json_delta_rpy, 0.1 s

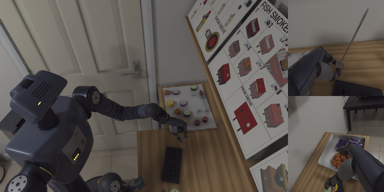R 540 -147 1177, 57 51 -64, 44 -85 -28, 96, tips 15 -12 123, 21 106 124, 4 106 125, -13 107 122, -28 104 102. L 529 265 990, 34 -39 -86, -82 -56 -7, 3, tips 15 -35 124, 16 -60 126, 7 -45 63, -10 -42 56, -22 -42 51. Base. Camera 594 -372 1967, -25 65 -72, 96 28 -8

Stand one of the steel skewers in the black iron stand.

{"left": {"position": {"x": -5.4, "y": -21.6, "z": -4.5}, "rotation": {"roll": -3.2, "pitch": -1.3, "yaw": 0.5}, "grip": 0.00}}
